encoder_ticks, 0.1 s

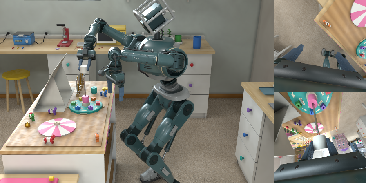R joints 128 50 -119 115 -76 36 12, 494 -96 264, 46 57 -68, -77 63 0, 40. L joints 121 52 -110 82 108 -98 27, 500 344 255, 0 0 -100, 0 -100 0, 110. Torso joints 301. Base. Camera 1171 1700 887, -47 -80 -38, -86 51 0
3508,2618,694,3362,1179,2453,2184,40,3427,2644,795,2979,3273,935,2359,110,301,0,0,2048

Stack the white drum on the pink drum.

3503,2615,687,3364,1167,2449,2190,30,3427,2644,795,2979,3273,936,2359,110,301,0,0,2048
